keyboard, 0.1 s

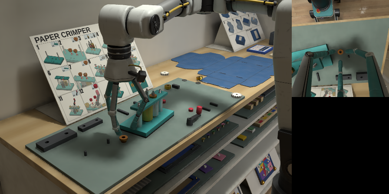R -68 429 771, 0 100 0, -97 0 -23, 41, tips 0 -26 199, 23 14 199, -23 14 200. Base. Camera 485, 0 40 92, 100 1 0

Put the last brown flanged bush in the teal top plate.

> f8 x1
